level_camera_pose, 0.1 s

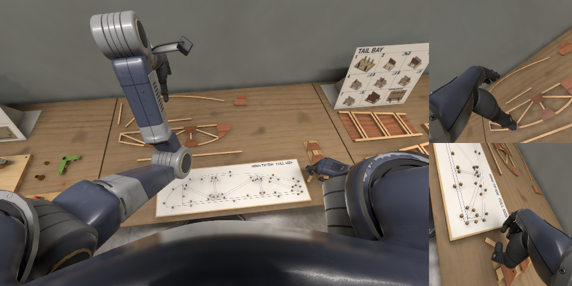R 427 667 178, 0 100 0, -77 0 63, 12, tips 17 28 106, 18 66 108, 6 44 74, -10 40 66, -22 39 60. L -154 366 397, 0 100 0, 10 0 -100, 96, tips 15 12 123, 21 -106 124, 4 -106 125, -13 -107 122, -28 -104 102. Base. Head -6 63. Camera 719, 0 89 45, 100 0 0
R607667294500600500423500563012t500500500i500500500m500500500r500500500l500500500 L461591349500600500510500400096t500500500i500500500m500500500r500500500l500500500 B500500500 E500500

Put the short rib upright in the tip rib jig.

R607668295500600500423500564012t500501500l500500499
